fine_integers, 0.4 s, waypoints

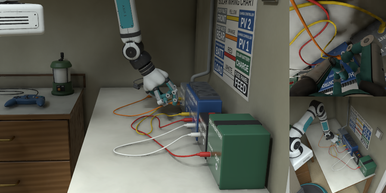R 638 -1 72, 51 -25 -82, 74 -36 57, 25, tips 0 28 100, 26 -8 108, 12 12 146, -12 11 146, -25 -8 109. Base. Camera -28 -1052 456, 45 85 -28, 89 -46 0
63767,-140,7183,22015,13700,4294,2481,0,2792,10038,2561,-807,10796,1199,1209,14563,-1179,1121,14563,-2545,-847,10870,0,0,0

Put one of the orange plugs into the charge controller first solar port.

65379,-806,4730,22136,13264,4165,1017,0,2799,10030,2567,-813,10787,34,794,14084,-70,855,14122,-2474,-817,10873,9,-3,1
